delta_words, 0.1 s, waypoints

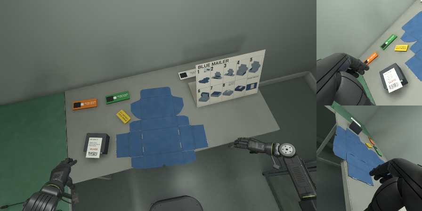R 422 1028 192, -29 95 10, -89 -31 32, 81, tips 13 -10 103, 18 89 104, 3 90 105, -11 90 102, -24 88 86. L -349 759 48, 0 100 0, 18 0 -98, 81, tips 13 10 103, 18 -89 104, 3 -90 105, -11 -90 102, -24 -88 86. Base. Camera 1947, -3 92 40, 100 3 0

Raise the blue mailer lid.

R up 1 near 1 tipaway 0t520514501i501508496m500505499r500502500l500500500 L left 1 down 1 tipaway 0
